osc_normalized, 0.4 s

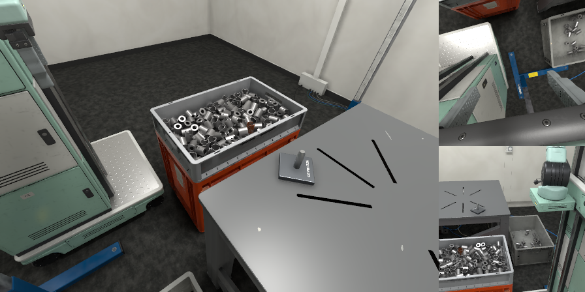R 120 -422 889, 0 0 -100, 0 -100 0, 110. Camera 175 -966 1078, 42 58 -69, 82 -57 2

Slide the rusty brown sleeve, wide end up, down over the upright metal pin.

[0.130, -0.010, -0.016, 0.002, -0.014, 0.043, -0.89]
